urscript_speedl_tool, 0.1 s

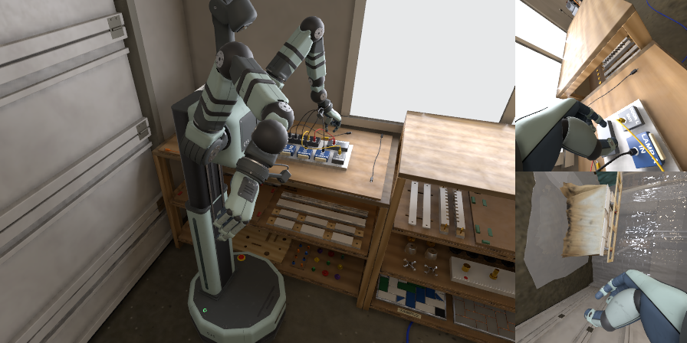R -83 469 462, -64 77 -4, 5 0 -100, 11, tips 13 22 104, 13 56 105, 6 37 62, -8 34 55. L 323 776 1402, -13 98 14, -99 -12 -7, 12, tips 13 -22 104, 13 -57 105, 5 -36 62, -9 -34 56. Base. Camera 996, -2 58 81, 100 3 0

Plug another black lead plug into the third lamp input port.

speedl(in_tool([-0.002, 0.002, 0.003, 0.00, 0.00, 0.00]), a=5) # right
rq_move(220) # right
set_thumb([0.000, 0.000, 0.000]) # right
set_index([0.000, 0.000, 0.000]) # right
set_middle([0.000, 0.000, 0.000]) # right
set_ring([0.000, 0.000, 0.000]) # right
speedl(in_tool([0.057, -0.095, -0.012, -0.02, 0.54, 0.30]), a=5) # left
rq_move(218) # left
set_thumb([0.000, 0.000, 0.000]) # left
set_index([0.000, 0.000, 0.000]) # left
set_middle([0.000, 0.000, 0.000]) # left
set_ring([0.000, 0.000, 0.000]) # left
set_base([0.000, 0.000, 0.00])
